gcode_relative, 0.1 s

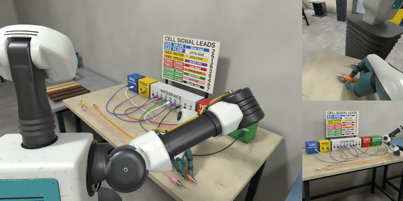R 253 -393 15, -39 -31 -87, -61 79 0, 2, tips 18 35 124, 16 60 126, 7 45 63, -10 42 56, -22 42 51. Base. Camera -308 -221 587, 91 -5 -42, -5 -100 1

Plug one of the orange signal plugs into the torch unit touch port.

G91 G1 X0.3 Y0.1 Z0.2 A0.0 B0.0 C0.0 S0.0
M100 (thumb) -1.3 -0.1 1.0
M100 (ring) -0.1 1.0 -0.1
